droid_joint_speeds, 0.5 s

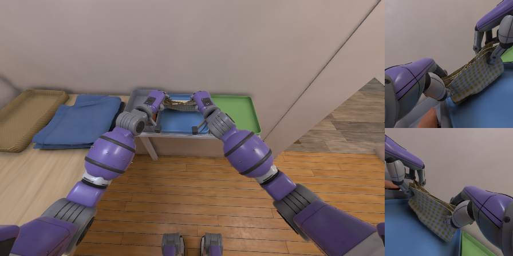R joints 44 17 -38 98 -11 -35 39, 598 -11 876, 56 23 -79, 76 23 61, 0, tips 17 44 123, 24 59 126, 6 57 125, -10 43 56. L joints 38 21 -20 96 23 -26 4, 612 116 869, 57 -24 -79, -75 24 -62, 0, tips 16 -43 123, 24 -57 126, 6 -56 125, -10 -43 56. Torso joints 443. Base. Head 0 54. Camera 154 0 1317, 58 0 -81, 0 -100 0

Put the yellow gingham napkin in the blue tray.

[-0.07, 0.04, -0.05, 0.03, -0.03, -0.03, 0.06, 1.00, 0.000, 0.000, 0.000, 0.000, 0.000, 0.000, 0.000, 0.000, 0.000, 0.000, 0.000, 0.000, -0.09, -0.02, 0.01, 0.05, -0.05, -0.08, 0.02, 1.00, 0.000, 0.000, 0.000, 0.000, 0.000, 0.000, 0.000, 0.000, 0.000, 0.000, 0.000, 0.000, 0.001, 0.000, 0.000, 0.000, 0.00, 0.00]
